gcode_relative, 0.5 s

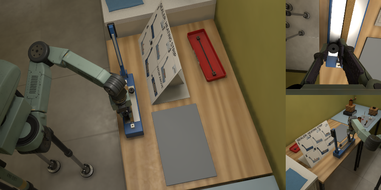R 525 240 90, 0 0 -100, 89 46 0, 24. Base. Camera 883 -335 1351, -20 46 -86, 97 21 -12

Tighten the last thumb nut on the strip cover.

G91 G1 X0.5 Y-0.3 Z-0.1 A0.0 B0.0 C-54.0 S0.0
